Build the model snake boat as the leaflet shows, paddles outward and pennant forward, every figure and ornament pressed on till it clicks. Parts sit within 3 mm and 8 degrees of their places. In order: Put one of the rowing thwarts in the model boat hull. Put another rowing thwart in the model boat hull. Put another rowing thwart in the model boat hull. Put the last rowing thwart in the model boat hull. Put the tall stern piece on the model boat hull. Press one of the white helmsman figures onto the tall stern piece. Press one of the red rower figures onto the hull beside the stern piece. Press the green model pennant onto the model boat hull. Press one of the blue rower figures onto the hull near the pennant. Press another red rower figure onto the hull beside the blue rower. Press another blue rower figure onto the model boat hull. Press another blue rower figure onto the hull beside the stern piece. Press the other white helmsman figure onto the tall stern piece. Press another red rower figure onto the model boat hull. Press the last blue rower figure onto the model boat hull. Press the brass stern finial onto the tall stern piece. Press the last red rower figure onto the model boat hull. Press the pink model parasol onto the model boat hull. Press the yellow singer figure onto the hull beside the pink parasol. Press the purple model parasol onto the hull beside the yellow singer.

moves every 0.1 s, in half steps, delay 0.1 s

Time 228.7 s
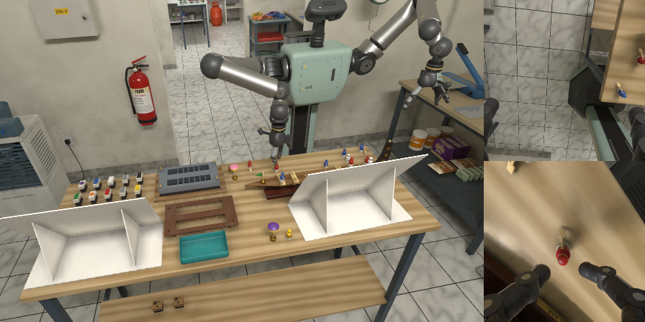C536 R530699524500600500543500590028t500477645i523599633m500522647r477602629e466601545 L685650548500600500402500479126t500576645i523398629m500426647r477398629e695559623

R499510503497502499500e502500499
R498520501
R498528501
R499530503
R499528503e502522490
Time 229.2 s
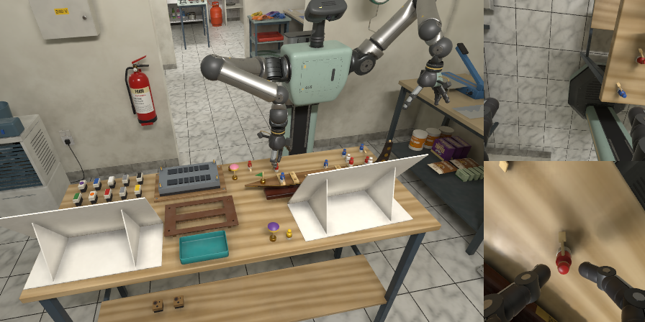C536 R530705524500600499544501590028t500477645i523599633m500522647r477602629e466603544 L685650548500600500402500479126t500576645i523398629m500426647r477398629e695559623

R499522503e499524492
R501516502e499522492
R500510500
R499508503
R501504502
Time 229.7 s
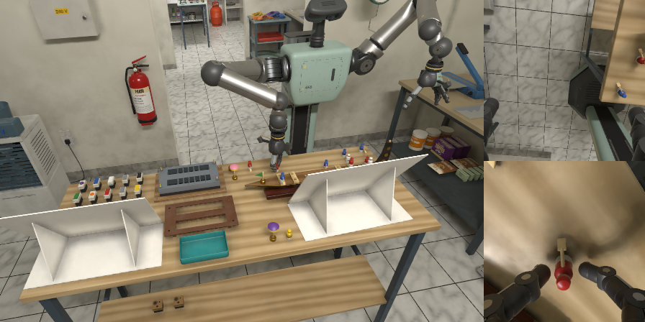C536 R530710524500600499544501590028t500477645i523599633m500522647r477602629e466607543 L685650548500600500402500479126t500576645i523398629m500426647r477398629e695559623

R501502502
hold
hold
Rt500502500i500504497m500497500
Rt500505500m500494500
hold
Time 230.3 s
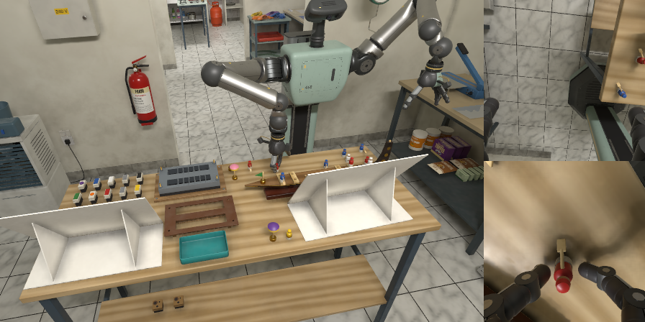C536 R530710524500600499544501590024t500478645i523601631m500520647r477602629e466607542 L685650548500600500402500479126t500576645i523398629m500426647r477398629e695559623

Rt500505500m500494500
Rt500505500m500494500
Rt500505500m500494500
Rt500503499m500495498
Rt500510496i500497503m500484493r500496503
Rt500516492i500494505m500474486r500494505
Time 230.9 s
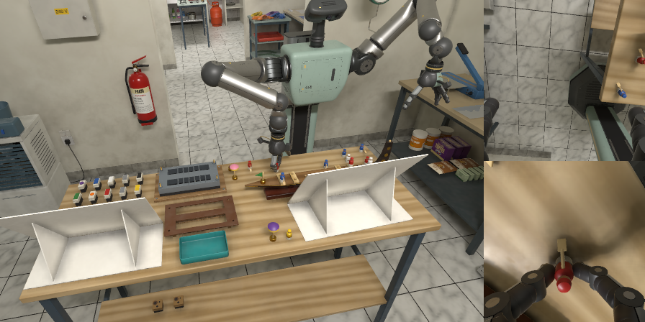C536 R530710524500600499544501590014t500483645i523602629m500515647r477602629e466607542 L685650548500600500402500479126t500576645i523398629m500426647r477398629e695559623

Rt500519491i500494505m500472485r500494505
Ri500494505m500471485r500494505
Ri500494505r500494505
Ri500494505r500493505
Ri500494504r500493504
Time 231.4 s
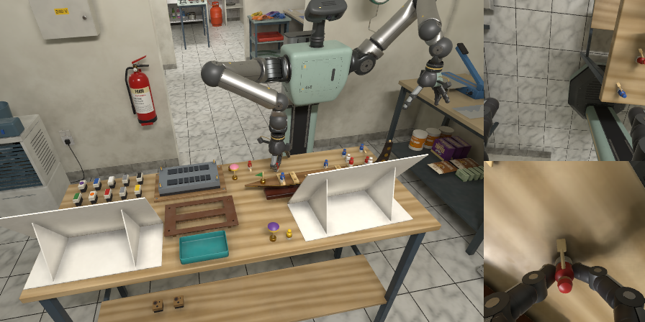C536 R530710524500600499544501590011t500484644i523594636m500514646r477594637e466607542 L685650548500600500402500479126t500576645i523398629m500426647r477398629e695559623

Ri500496503r500493504
Ri500497502r500493504
Ri500497502r500493504
Ri500499501r500493504
R499496503
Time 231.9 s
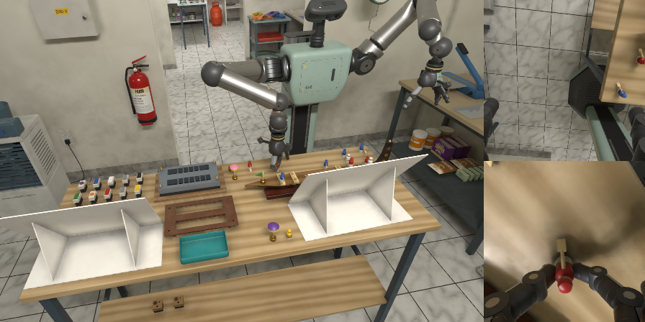C536 R530710524500600499544501590011t500484644i523588641m500514646r477583643e466607542 L685650548500600500402500479126t500576645i523398629m500426647r477398629e695559623

R499490503
R501482502
R501474502
R501466502
R499460503
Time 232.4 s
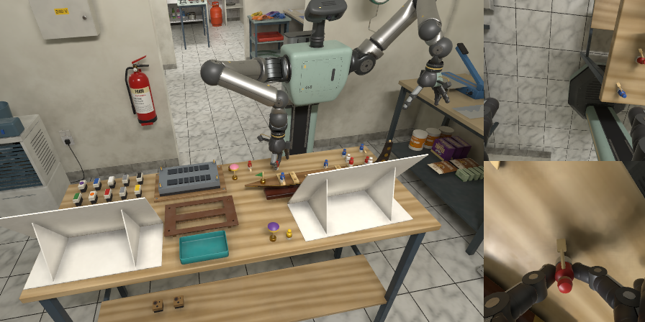C536 R530706524500600499544501590011t500484644i523588641m500514646r477579645e465605544 L685650548500600500402500479126t500576645i523398629m500426647r477398629e695559623

R499456503
R500454500500502500500
R500458500502514499500
R498464496502526499500
R498466486502534499500e502482506
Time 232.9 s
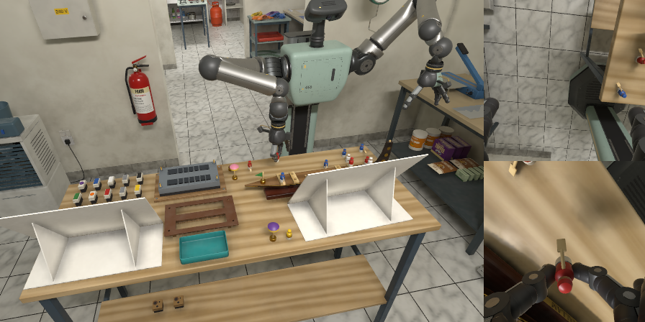C536 R530694523501600500550500587011t500484644i523587641m500514646r477579645e463602547 L685650548500600500402500479126t500576645i523398629m500426647r477398629e695559623

R498468475502536499500e505482502
R498470464499536498500e508486499
R500474457499536498500
R499478455502536499500
R499484455502536499500
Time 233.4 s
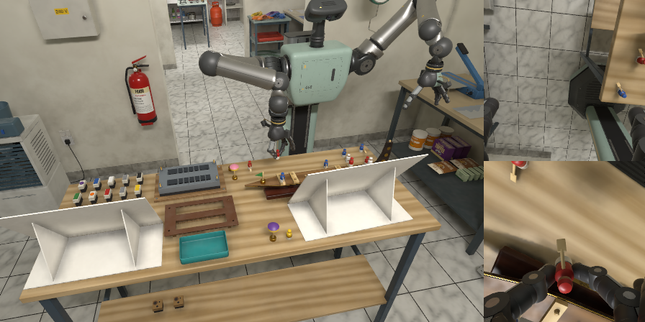C536 R530687514502600500576499565011t500484644i523587641m500514646r477579645e466598547 L685650548500600500402500479126t500576645i523398629m500426647r477398629e695559623

R501490454500536500500
R501496454500536500500
R500496452501534497500
R501496450501534497500
R502498454500536500500
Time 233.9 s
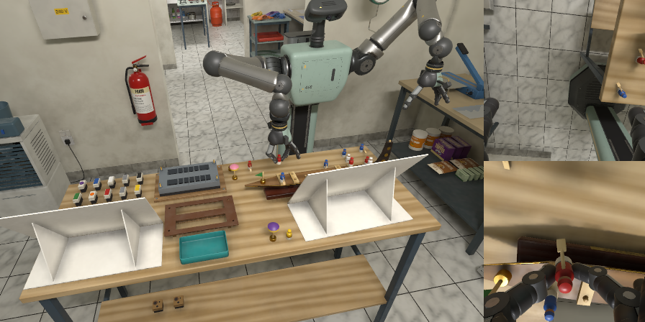C536 R530685501503600501593496536011t500484644i523587641m500514646r477579645e470598542 L685650548500600500402500479126t500576645i523398629m500426647r477398629e695559623

R503498460500534500500e524494484
R501502476499520498500
R499508492499508498500
R498518501
R499526503
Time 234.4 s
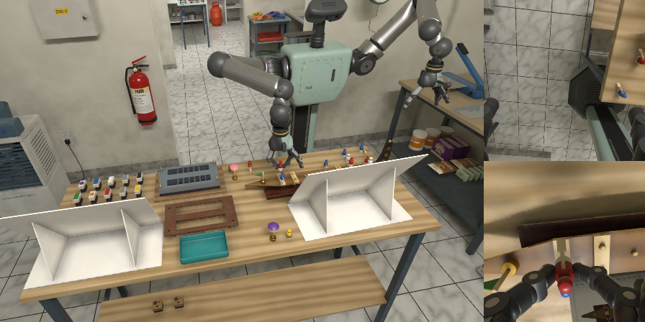C536 R530686493504600501599496516011t500484644i523587641m500514646r477579645e473598540 L685650548500600500402500479126t500576645i523398629m500426647r477398629e694559623

R501522502
R501514502
hold
hold
hold
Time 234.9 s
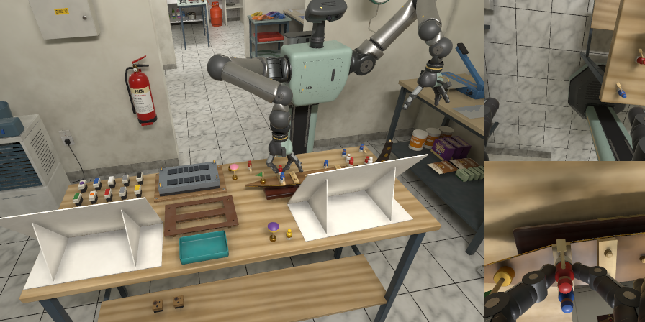C536 R530691493504600501599496517011t500484644i523587641m500514646r477579645e473600539 L685650548500600500402500479126t500576645i523398629m500426647r477398629e694559623

R499502503t500525487m500462476r500499500
R499504503499500503500t500526486m500460474
R499504503t500527486m500460473r500499500
R499504503
R499504503
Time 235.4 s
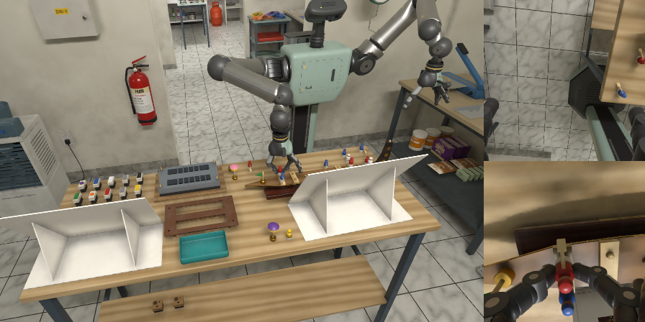C536 R530692493503600500599497517011t500485644i523587641m500513646r477578645e473601539 L685650548500600500402500479126t500576645i523398629m500426647r477398629e694559623

R499502503
R501502502
R501502502
R501504502
R501504502
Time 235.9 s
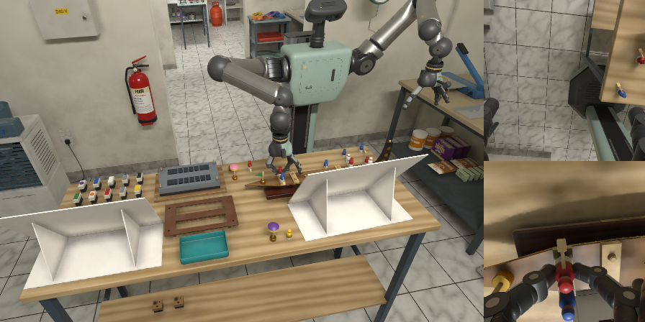C536 R530693493503600500599497517011t500485644i523587641m500513646r477578645e473601538 L685650548500600500402500479126t500576645i523398629m500426647r477398629e694559623

R499504503
R499506503
R499508503
R499510503
R499514503
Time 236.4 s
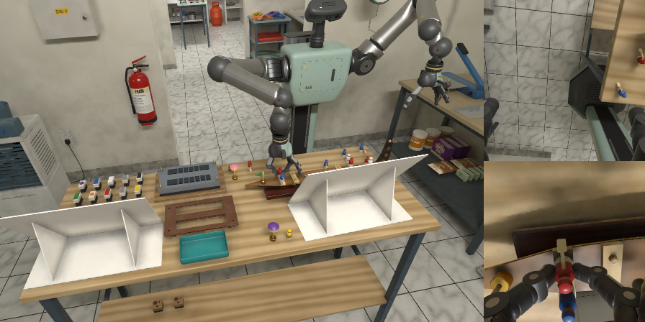C536 R530694493503600500599497517010t500485644i523587641m500513646r477578645e473602538 L685650548500600500402500479126t500576645i523398629m500426647r477398629e694559623

R499518503
hold
hold
R499512503
R500508504
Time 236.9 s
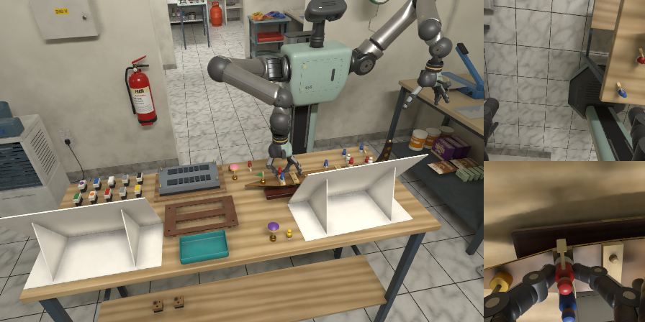C536 R530694493503600500599497517010t500485644i523587641m500513646r477578645e473602538 L685650548500600500402500479126t500576645i523398629m500426647r477398629e694559623

R500504504
R500500504
hold
hold
Rt500522490m500466481r500499500
Rt500516493m500474487r500499501
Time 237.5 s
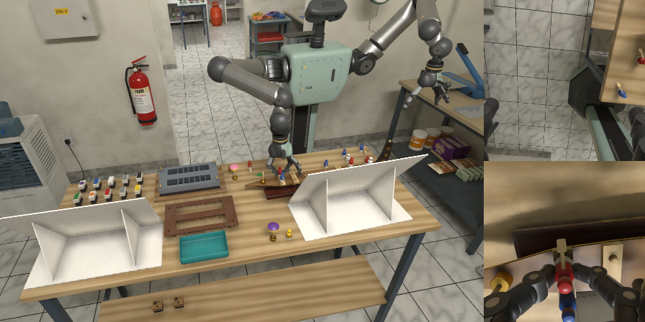C536 R530694493503600500599497517011t500484644i523587641m500513646r477577645e473602538 L685650548500600500402500479126t500576645i523398629m500426647r477398629e694559623

R499500503t500513495m500479491
R499498503t500510496m500483493
R499496503t500509497m500485494
R501496502t500507498m500487495
Rt500507498m500488496r500500499
Rt500506498m500490496
R499496503i500502499r500502499
Rt500506498m500491496r500504499
Rt500504498m500493497r500503499
Rt500501499i500499500m500497499r500499500
Rt500499500i500499501m500499500r500497501
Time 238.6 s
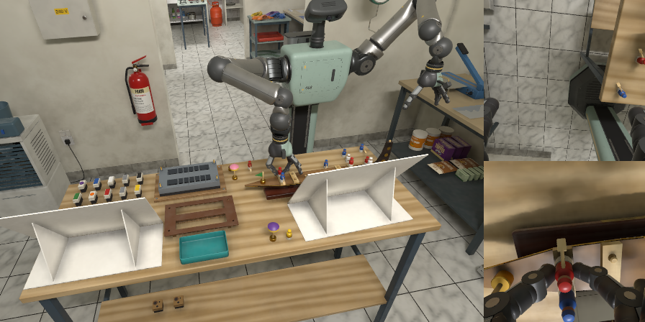C536 R530693493503600500599497517014t500483645i523588641m500515647r477579645e473601538 L685650548500600500402500479126t500576645i523398629m500426647r477398629e694559623

Rm500501500
Rt500499500i500498501
Rt500499500i500499500m500501500r500499500
Rt500497500i500501499m500503500r500501499
Rt500494500i500506496m500507499r500509495
Ri500510493m500506499r500517491
Rt500497500i500512491r500516491
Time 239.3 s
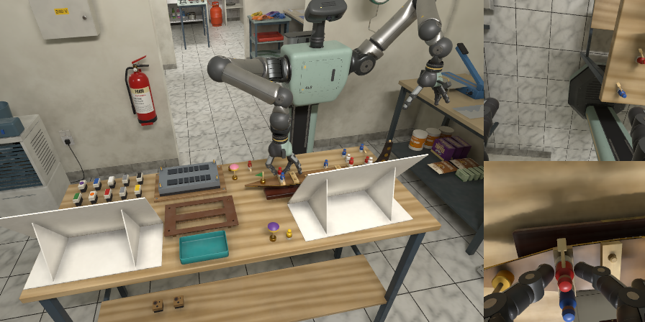C536 R530693493503600500599497517023t500479645i523589639m500520647r477581643e473601539 L685650548500600500402500479126t500576645i523398629m500426647r477398629e694559623

Ri500510492m500501500r500516490
Ri500507494r500510493
Rr500508494
Ri500503498
Rr500502498
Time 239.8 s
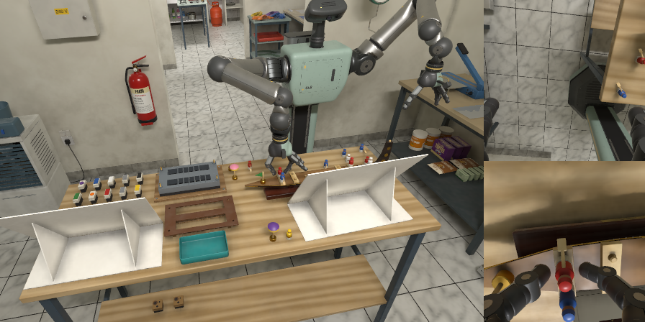C536 R530693493503600500599497517028t500477645i523602629m500522647r477602630e473601538 L685650548500600500402500479126t500576645i523398629m500426647r477398629e694559623

hold
hold
Rr500502498
Rr500503497
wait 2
R501492502
R501482502
R501464502e504480505
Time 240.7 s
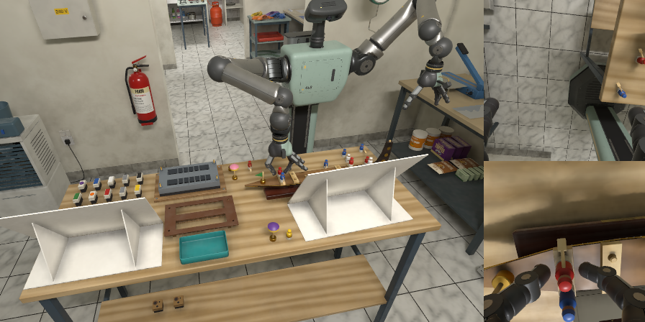C536 R530692493503600500599497517028t500477645i523603629m500522647r477600631e473601539 L685650548500600500402500479126t500576645i523398629m500426647r477398629e694559623

R502454504e503474507
R502454504e505476507
R505462507e507474506
R518474517e513470505
R535484531e515476500
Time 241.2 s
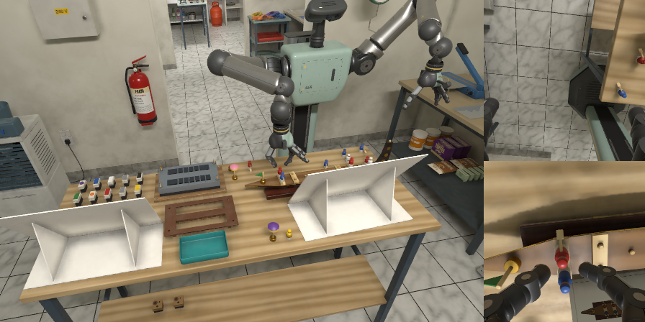C536 R531682494503600500599497517028t500477645i523603629m500522647r477600631e474593541 L685650548500600500402500479126t500576645i523398629m500426647r477398629e695559623

R551490546e518486492
R563492554e523488488
R567496557e531488485
R568496554e534488484
R565496547e537488480
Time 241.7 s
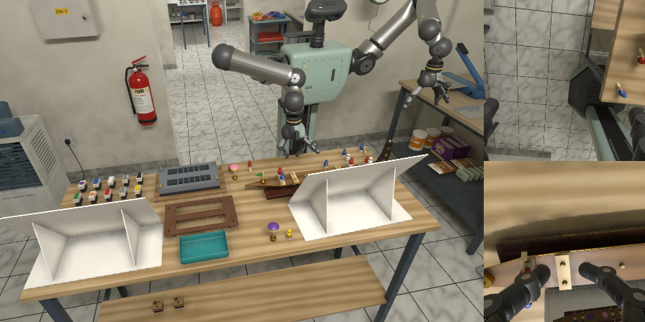C536 R547680507503600500599497516028t500477645i523603629m500522647r477600631e481589538 L685650548500600500402500479126t500576645i523398629m500426647r477398629e694559623

R561498542e539490479
R557500539e542490481
R560502540500498500500e548490480
R562500539e552490479
R559498538500498500500e553490480
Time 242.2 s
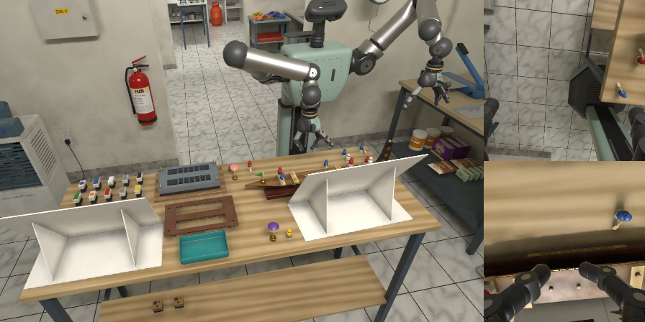C536 R564680518502600500598498517028t500477645i523603629m500522647r477600631e494586533 L685650548500600500402500479126t500576645i523398629m500426647r477398629e694559623

R561500538e556492483
R561502538502498499500e560494484
R560502536500498500500
R559500534500498500500
R560502536500498500500
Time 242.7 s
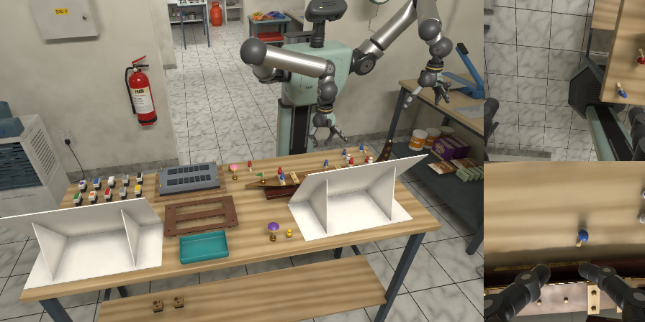C536 R581680528502600500598498519028t500477645i523603629m500522647r477600631e511584529 L685650548500600500402500479126t500576645i523398629m500426647r477398629e695559623

R561502538500498500500
R560504536500496500500
R559504534e566498498
R560504536e568496502
R558504536500498500500
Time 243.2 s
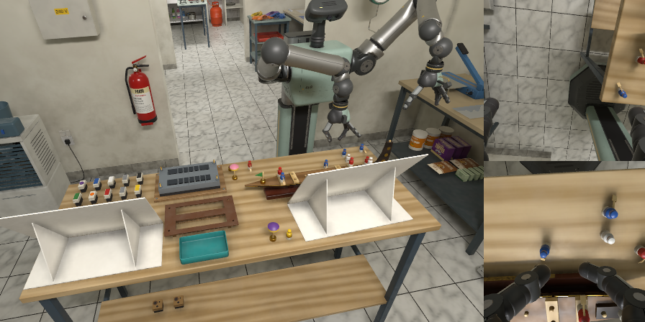C536 R598682537501600500598499521028t500477645i523603629m500522647r477600631e530583528 L685650548500600500402500479126t500576645i523398629m500426647r477398629e695559623

R561506538
R564506539500498500500
R564508540
R562510541500498500500
R561510538e569506521
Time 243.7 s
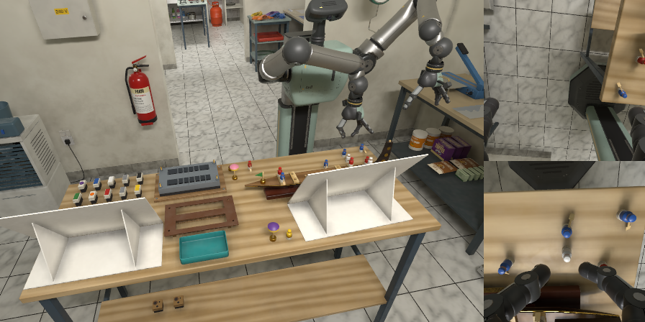C536 R616684548500600500597500522028t500477645i523603629m500522647r477600631e550586531 L685650548500600500402500479126t500576645i523398629m500426647r477398629e695559623

R558512536500498500500
R552516532500496500500
R548522528
R541528522e549532508
R534536519
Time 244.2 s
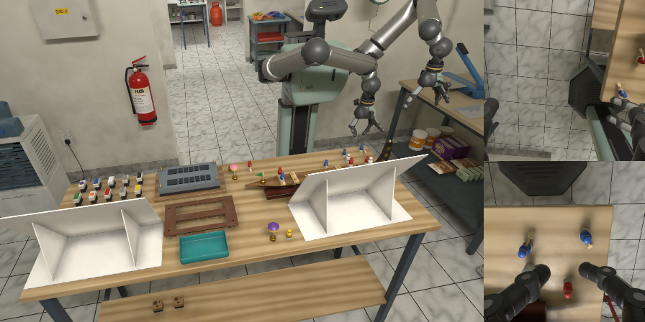C536 R631689556499600500597501525028t500477645i523603629m500522647r477600631e566590536 L685650548500600500402500479126t500576645i523398629m500426647r477398629e694559623

R523538514
R515538511
R509530507
R503518503
R501506502
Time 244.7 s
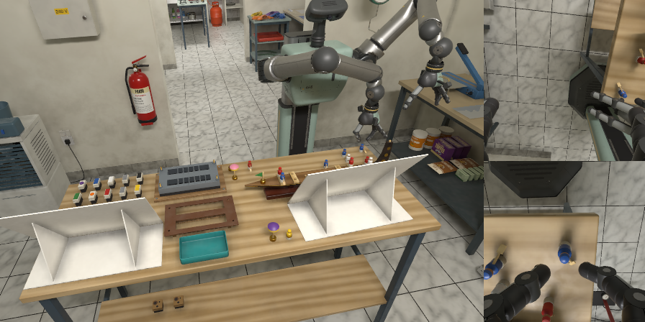C536 R637699559499600501597501525028t500477645i523603629m500522647r477600631e573597537 L685650548500600500402500479126t500576645i523398629m500426647r477398629e695559623

hold
hold
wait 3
R494500502
hold
hold
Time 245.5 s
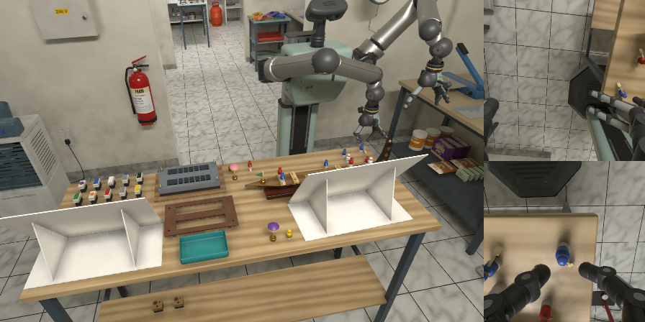C536 R637699559500600501597500525028t500477645i523603629m500522647r477600631e573597536 L685650548500600500402500479126t500576645i523398629m500426647r477398629e695559623

R498498501
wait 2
R498502501
R496508502497500499500
R496520502
R498528501
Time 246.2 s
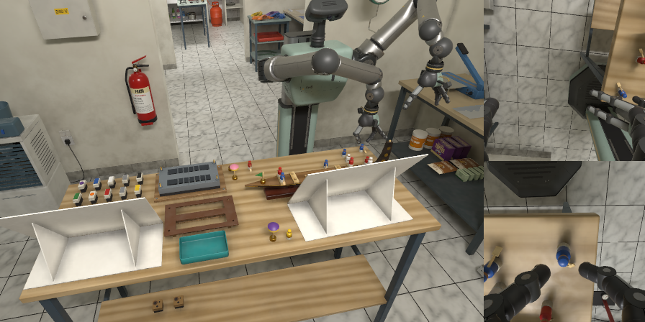C536 R637701559500600500597500525028t500477645i523603629m500522647r477600631e573598536 L685650548500600500402500479126t500576645i523398629m500426647r477398629e695559623

R498528501
R499522503
R497518503
R496514502
R498510501
